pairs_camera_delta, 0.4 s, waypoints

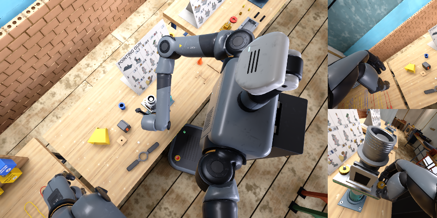R -25 16 1164, -12 16 98, 72 -66 20, 21, tips 16 27 123, 25 65 124, 6 64 123, -13 40 63. L -265 230 602, 0 29 96, 80 57 -17, 32, tips 17 -23 124, 26 -71 125, 6 -71 124, -13 -40 66. Base. Camera 1302, 0 -29 -96

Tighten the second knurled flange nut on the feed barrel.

R: position x=+0 y=+0 z=-1 rotation rx=+0.0 ry=-13.7 rz=-45.0 grip=+3 thumb thumb_x=+0 thumb_y=-1 thumb_z=+0 index index_x=+0 index_y=+1 index_z=+0 middle middle_x=+0 middle_y=+4 middle_z=+0 ring ring_x=+0 ring_y=+0 ring_z=+2 | L: position x=+0 y=+0 z=+0 grip=-1 thumb thumb_x=+0 thumb_y=+0 thumb_z=+0 index index_x=+0 index_y=-1 index_z=+0 middle middle_x=+0 middle_y=+0 middle_z=+0 ring ring_x=+0 ring_y=+0 ring_z=+0 | base forward=+0 left=+0 turn_left=+0.0
